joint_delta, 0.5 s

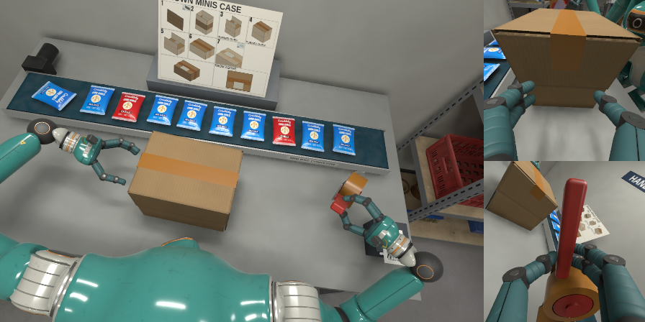R joints 13 33 69 119 115 -97 -4, 335 -410 1020, 65 74 -19, 54 -27 80, 16, tips 0 -17 145, 12 18 146, -12 15 146. L joints 32 82 -13 106 -38 70 -172, 405 235 927, -8 -89 -45, -100 9 0, 90, tips 0 54 146, 12 -53 147, -12 -53 147. Torso joints 415. Base. Camera 43 -62 1745, 47 -6 -88, 10 -99 11

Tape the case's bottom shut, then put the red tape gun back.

R397552355425440497118485t500530484i500471485m500483492 L499500500500500500500499t500501500i500500500m500500499
